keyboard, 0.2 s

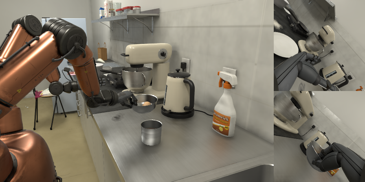R -28 349 933, 45 80 39, 68 -59 43, 0, tips 15 31 104, 18 43 106, 4 41 104, -10 40 102. L -197 263 1077, 96 -17 -23, -27 -23 -94, 81, tips 13 10 103, 18 -89 104, 3 -89 105, -11 -90 102. Camera 456, 0 29 96, 100 1 0

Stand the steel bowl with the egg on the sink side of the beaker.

R> d6 r21 s25 k2 e1 j1
